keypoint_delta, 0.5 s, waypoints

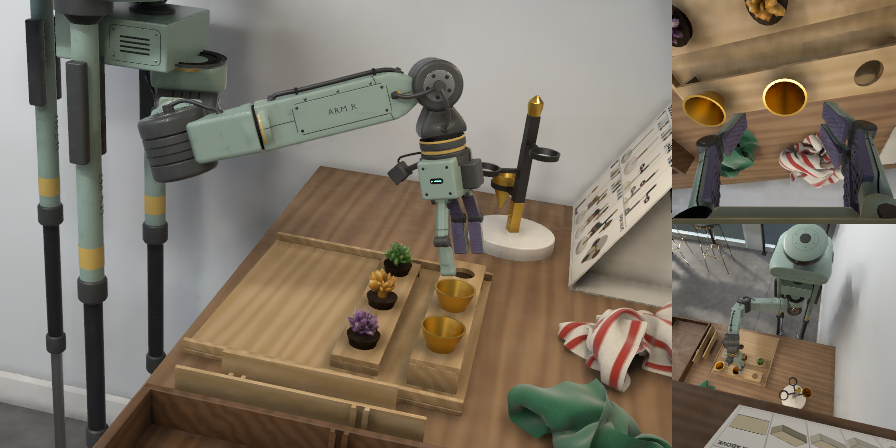R 219 489 1086, 26 96 -14, 45 1 89, 82. Base. Camera 619, 3 39 92, 100 -9 0

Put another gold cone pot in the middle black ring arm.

R502546500499500497503499504 B500500500
